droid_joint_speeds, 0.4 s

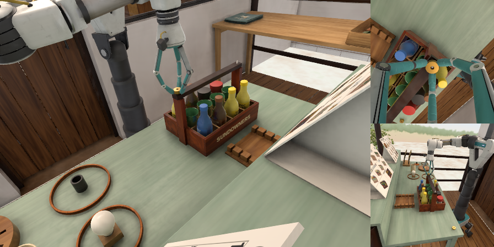R joints 67 56 -71 129 80 -98 -97, 463 -206 231, 0 1 -100, -98 22 0, 22, tips 0 -18 199, 15 8 199, -15 9 199. Torso joints 494. Base. Camera 819 -732 566, -44 67 -60, 87 48 -9

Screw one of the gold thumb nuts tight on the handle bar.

[-0.01, -0.01, 0.04, -0.01, 0.02, -0.03, 2.00, 0.96, 0.000, 0.003, -0.001, -0.003, -0.002, -0.003, 0.002, -0.001, -0.002, -0.007, 0.000, 0.000, 0.000]
